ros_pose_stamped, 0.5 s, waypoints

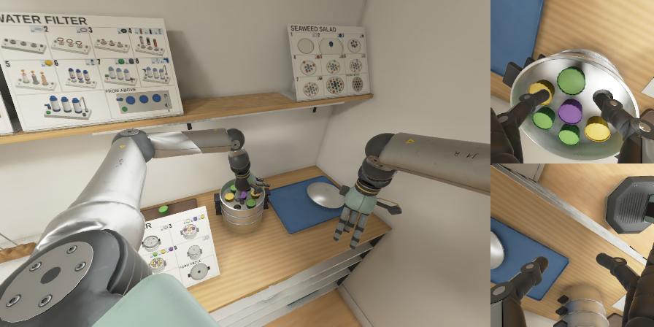R 618 -33 281, 0 0 -100, -100 -5 0, 62, tips 0 -41 145, 23 100 132, 0 39 146, -23 100 132. L 557 341 217, 20 -6 -98, -93 29 -21, 58, tips 0 39 145, 23 -103 129, 0 -37 147, -23 -103 129. Base. Head 36 35. Camera 128 53 773, 66 47 -58, 58 -81 0
right_pose: {position: {x: 0.6185, y: -0.0328, z: 0.2810}, orientation: {x: -0.724, y: 0.690, z: 0.003, w: 0.000}}
right_gripper: {position: 0.0616}
right_thumb: {thumb_x: 0.0000, thumb_y: -0.0406, thumb_z: 0.1451}
right_index: {index_x: 0.0230, index_y: 0.0996, index_z: 0.1319}
right_middle: {middle_x: 0.0000, middle_y: 0.0387, middle_z: 0.1462}
right_ring: {ring_x: -0.0230, ring_y: 0.0996, ring_z: 0.1319}
left_pose: {position: {x: 0.5569, y: 0.3413, z: 0.2168}, orientation: {x: -0.591, y: 0.799, z: -0.086, w: 0.062}}
left_gripper: {position: 0.0581}
left_thumb: {thumb_x: 0.0000, thumb_y: 0.0386, thumb_z: 0.1449}
left_index: {index_x: 0.0230, index_y: -0.1026, index_z: 0.1290}
left_middle: {middle_x: 0.0000, middle_y: -0.0371, middle_z: 0.1465}
left_ring: {ring_x: -0.0230, ring_y: -0.1027, ring_z: 0.1290}
base: {forward: 0.0000, left: 0.0000, turn_left: 0.000}
head: {pan: 0.621, tilt: 0.618}

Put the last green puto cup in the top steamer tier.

right_pose: {position: {x: 0.6181, y: -0.0325, z: 0.2811}, orientation: {x: -0.723, y: 0.690, z: 0.003, w: 0.001}}
right_thumb: {thumb_x: 0.0000, thumb_y: -0.0405, thumb_z: 0.1452}
right_index: {index_x: 0.0230, index_y: 0.1025, index_z: 0.1290}
right_ring: {ring_x: -0.0230, ring_y: 0.1025, ring_z: 0.1290}
left_pose: {position: {x: 0.4560, y: 0.4972, z: 0.2076}, orientation: {x: -0.443, y: 0.891, z: -0.076, w: 0.067}}
left_gripper: {position: 0.0591}
left_thumb: {thumb_x: 0.0000, thumb_y: 0.0396, thumb_z: 0.1449}
left_index: {index_x: 0.0230, index_y: -0.1023, index_z: 0.1296}
left_middle: {middle_x: 0.0000, middle_y: -0.0379, middle_z: 0.1465}
left_ring: {ring_x: -0.0230, ring_y: -0.1026, ring_z: 0.1291}
base: {forward: 0.0000, left: 0.0001, turn_left: 0.000}
head: {pan: 0.619, tilt: 0.619}
